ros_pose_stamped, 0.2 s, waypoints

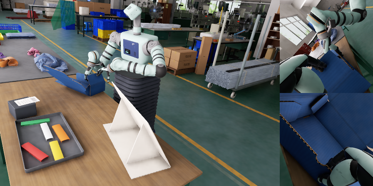R 426 -111 842, -22 -5 -97, 95 22 -23, 0, tips 13 32 104, 18 41 105, 2 42 103. L 434 75 926, 5 -26 -96, -20 94 -27, 81, tips 12 11 103, 18 -87 105, 4 -87 106. Base. Camera 1300 1231 1462, -68 -61 -40, -70 71 10
right_pose: {position: {x: 0.4264, y: -0.1107, z: 0.8424}, orientation: {x: -0.619, y: -0.777, z: 0.088, w: 0.072}}
right_gripper: {position: 0.0000}
right_thumb: {thumb_x: 0.0127, thumb_y: 0.0322, thumb_z: 0.1040}
right_index: {index_x: 0.0177, index_y: 0.0412, index_z: 0.1051}
right_middle: {middle_x: 0.0016, middle_y: 0.0422, middle_z: 0.1028}
left_pose: {position: {x: 0.4341, y: 0.0749, z: 0.9259}, orientation: {x: -0.105, y: 0.985, z: -0.134, w: 0.013}}
left_gripper: {position: 0.0806}
left_thumb: {thumb_x: 0.0123, thumb_y: 0.0107, thumb_z: 0.1030}
left_index: {index_x: 0.0180, index_y: -0.0875, index_z: 0.1048}
left_middle: {middle_x: 0.0036, middle_y: -0.0872, middle_z: 0.1056}
base: {forward: 0.0000, left: 0.0000, turn_left: 0.000}

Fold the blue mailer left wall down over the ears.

right_pose: {position: {x: 0.4252, y: -0.1116, z: 0.8347}, orientation: {x: -0.618, y: -0.777, z: 0.090, w: 0.074}}
right_thumb: {thumb_x: 0.0185, thumb_y: 0.0685, thumb_z: 0.0818}
right_index: {index_x: 0.0145, index_y: 0.0166, index_z: 0.0900}
right_middle: {middle_x: 0.0038, middle_y: 0.0343, middle_z: 0.0986}
left_pose: {position: {x: 0.4372, y: 0.0645, z: 0.9232}, orientation: {x: -0.106, y: 0.988, z: -0.109, w: 0.008}}
left_thumb: {thumb_x: 0.0124, thumb_y: 0.0108, thumb_z: 0.1030}
left_index: {index_x: 0.0180, index_y: -0.0888, index_z: 0.1041}
left_middle: {middle_x: 0.0035, middle_y: -0.0909, middle_z: 0.1046}
base: {forward: -0.0001, left: 0.0000, turn_left: 0.000}
